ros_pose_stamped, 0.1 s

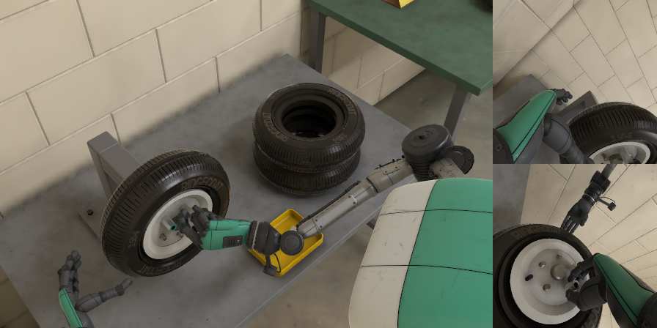R 580 -73 303, 99 -16 0, 16 97 16, 13, tips 16 32 124, 24 59 125, 6 61 125, -10 43 56, -22 42 51. L 646 126 275, 19 -98 -1, -98 -19 1, 96, tips 15 21 118, 21 -115 119, 4 -115 120, -13 -116 117, -28 -113 96. Base. Camera 25 358 1208, 45 -50 -74, -77 -64 -4
right_pose: {position: {x: 0.5802, y: -0.0729, z: 0.3030}, orientation: {x: 0.114, y: 0.698, z: -0.003, w: 0.707}}
right_gripper: {position: 0.0133}
right_thumb: {thumb_x: 0.0157, thumb_y: 0.0315, thumb_z: 0.1244}
right_index: {index_x: 0.0241, index_y: 0.0586, index_z: 0.1254}
right_middle: {middle_x: 0.0059, middle_y: 0.0610, middle_z: 0.1253}
right_ring: {ring_x: -0.0104, ring_y: 0.0434, ring_z: 0.0557}
right_little: {little_x: -0.0219, little_y: 0.0415, little_z: 0.0507}
left_pose: {position: {x: 0.6461, y: 0.1259, z: 0.2748}, orientation: {x: 0.550, y: -0.449, z: 0.540, w: 0.451}}
left_gripper: {position: 0.0960}
left_thumb: {thumb_x: 0.0152, thumb_y: 0.0209, thumb_z: 0.1177}
left_index: {index_x: 0.0208, index_y: -0.1148, index_z: 0.1189}
left_middle: {middle_x: 0.0039, middle_y: -0.1154, middle_z: 0.1202}
left_ring: {ring_x: -0.0127, ring_y: -0.1157, ring_z: 0.1167}
left_little: {little_x: -0.0281, little_y: -0.1128, little_z: 0.0962}
base: {forward: 0.0000, left: 0.0000, turn_left: 0.000}

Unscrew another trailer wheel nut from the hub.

right_pose: {position: {x: 0.5805, y: -0.0729, z: 0.3026}, orientation: {x: 0.240, y: 0.667, z: 0.128, w: 0.694}}
right_gripper: {position: 0.0212}
right_thumb: {thumb_x: 0.0147, thumb_y: 0.0265, thumb_z: 0.1244}
right_index: {index_x: 0.0241, index_y: 0.0646, index_z: 0.1254}
right_middle: {middle_x: 0.0058, middle_y: 0.0659, middle_z: 0.1253}
right_ring: {ring_x: -0.0104, ring_y: 0.0424, ring_z: 0.0567}
right_little: {little_x: -0.0219, little_y: 0.0415, little_z: 0.0518}
left_pose: {position: {x: 0.6462, y: 0.1259, z: 0.2746}, orientation: {x: 0.550, y: -0.449, z: 0.540, w: 0.451}}
left_thumb: {thumb_x: 0.0152, thumb_y: 0.0203, thumb_z: 0.1179}
left_index: {index_x: 0.0207, index_y: -0.1143, index_z: 0.1190}
left_middle: {middle_x: 0.0040, middle_y: -0.1145, middle_z: 0.1201}
left_ring: {ring_x: -0.0126, ring_y: -0.1152, ring_z: 0.1166}
left_little: {little_x: -0.0280, little_y: -0.1122, little_z: 0.0965}
base: {forward: 0.0000, left: 0.0001, turn_left: 0.000}
